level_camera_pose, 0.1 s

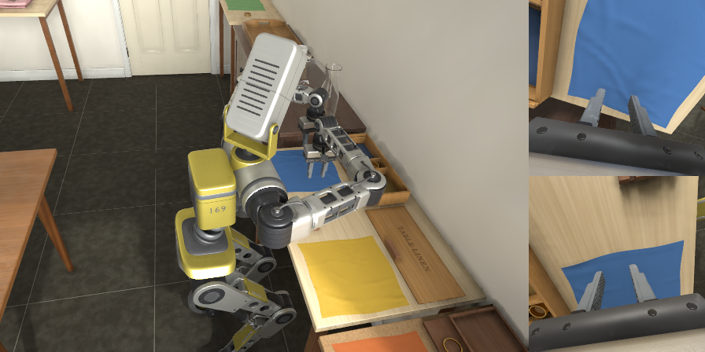R 245 859 1029, 0 100 -1, -98 0 -18, 40. L 241 857 1213, 1 100 0, -94 0 -35, 38. Base. Camera 936, 4 65 76, 100 -6 0
R561715507500600499402500482040 L560714553501600500406500465038 B500500500

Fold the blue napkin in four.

R560720512500600500402500482040 L553719556500600500402500478038
